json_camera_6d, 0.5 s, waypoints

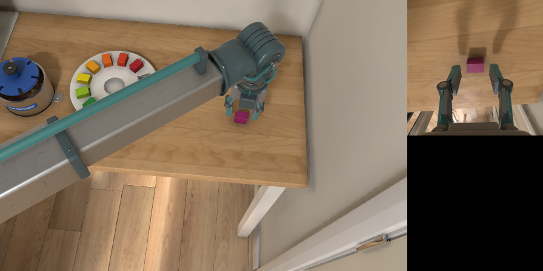R 91 -57 871, -4 43 90, 99 16 -3, 48. Base. Camera 801, 4 -43 -90
{"arm": {"position": [0.091, -0.057, 0.871], "rotation": [0.159, -0.888, 0.432, 0.987, 0.160, -0.033], "gripper": 0.048}, "base": [0.000, 0.000, 0.000]}

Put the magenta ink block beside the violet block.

{"arm": {"position": [0.090, -0.051, 0.884], "rotation": [0.151, -0.893, 0.424, 0.988, 0.152, -0.032], "gripper": 0.048}, "base": [0.000, 0.000, 0.000]}
